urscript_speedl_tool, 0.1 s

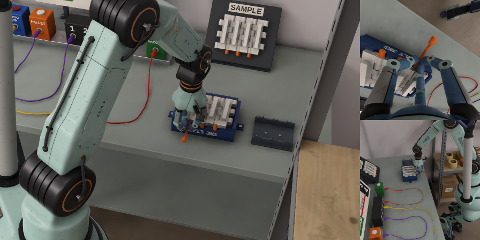R 62 999 992, -1 100 0, -97 -1 23, 4, tips 0 -12 147, 7 6 145, -7 6 145. Base. Camera 1054, 3 70 71, 100 -4 0

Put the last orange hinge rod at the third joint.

speedl(in_tool([0.000, 0.000, 0.000, 0.00, 0.00, 0.00]), a=5)
rq_move(255)
set_thumb([0.000, 0.000, 0.000])
set_index([0.000, 0.000, 0.000])
set_middle([0.000, 0.000, 0.000])
set_base([0.000, 0.000, 0.00])
